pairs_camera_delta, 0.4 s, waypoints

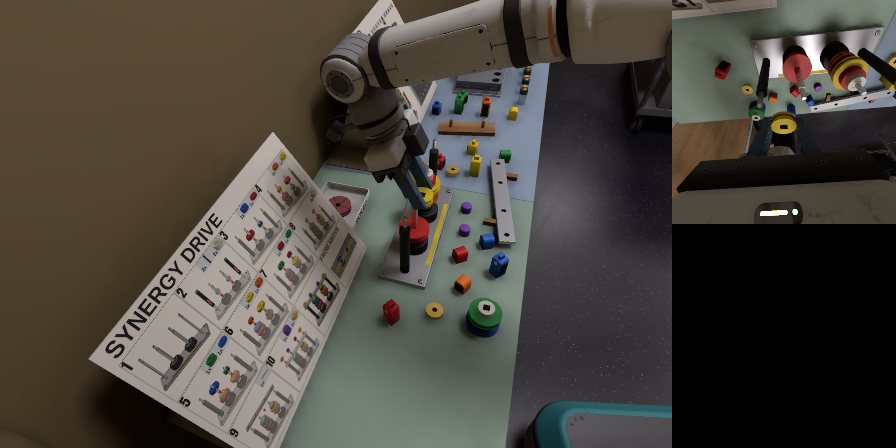R 137 -51 636, 51 69 51, 38 -71 59, 34. Camera 638, -12 -67 -73

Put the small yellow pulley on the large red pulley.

position x=-4 y=-18 z=+37 rotation rx=+0.2 ry=-0.1 rz=+0.0 grip=-34
